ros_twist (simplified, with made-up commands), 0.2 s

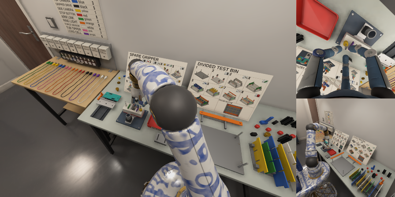R 420 370 930, 0 -1 -100, 2 100 -1, 22, tips 0 -19 146, 16 9 147, -16 10 147. Base. Camera 14 177 1477, 63 22 -75, 33 -94 0

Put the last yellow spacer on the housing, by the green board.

twist: {linear: {x: -0.001, y: 0.000, z: 0.071}, angular: {x: 0.00, y: 0.00, z: 0.00}}
gripper: {position: 0.022}
thumb: {thumb_x: 0.000, thumb_y: 0.000, thumb_z: 0.000}
index: {index_x: 0.000, index_y: 0.000, index_z: 0.000}
middle: {middle_x: 0.000, middle_y: 0.000, middle_z: 0.000}
cmd_vel: {linear: {x: 0.000, y: 0.000}, angular: {z: 0.00}}
